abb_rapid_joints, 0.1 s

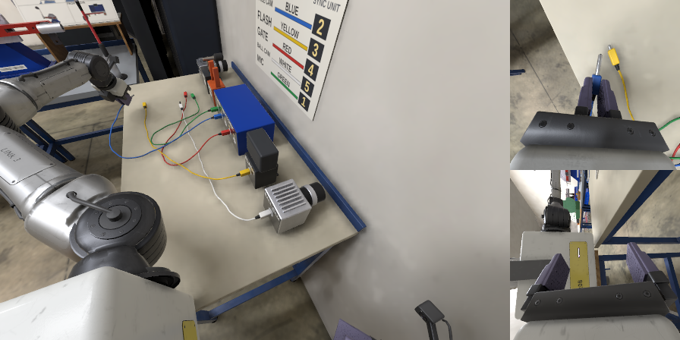R joints 33 19 -32 124 115 -84 31, 306 -10 881, -60 78 -19, 34 4 -94, 94. L joints 76 136 -88 76 93 -60 -1, -49 888 867, 10 43 -90, 84 -52 -16, 13. Torso joints 128. Base. Head 69 52. Camera 187 71 1271, 22 58 -78, 93 -36 0
T_ROB_R: MoveAbsJ [33.0,18.7,-31.9,123.7,115.3,-84.2,30.8], vmax, fine, tool0;
T_ROB_R: g_MoveTo 94.0;
T_ROB_L: MoveAbsJ [75.9,136.1,-88.4,76.3,93.2,-59.5,-1.1], vmax, fine, tool0;
T_ROB_L: g_MoveTo 12.6;
Set_torso [127.6];
Set_base [0.0,0.0,0.0];
Set_head [68.8,51.6];

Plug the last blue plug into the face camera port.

T_ROB_L: MoveAbsJ [73.9,132.5,-87.4,75.3,89.3,-56.9,-4.5], vmax, fine, tool0;
T_ROB_L: g_MoveTo 0.0;
Set_head [68.7,51.6];
